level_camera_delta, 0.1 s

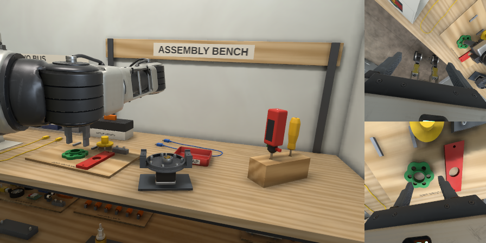R -353 261 777, 0 100 -1, 95 0 -32, 62. L -585 38 687, 0 100 0, 97 0 25, 110. Base. Camera 1176, 1 22 98, 100 -5 0

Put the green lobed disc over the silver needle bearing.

R486509509501500500500 L500500500 B500500500
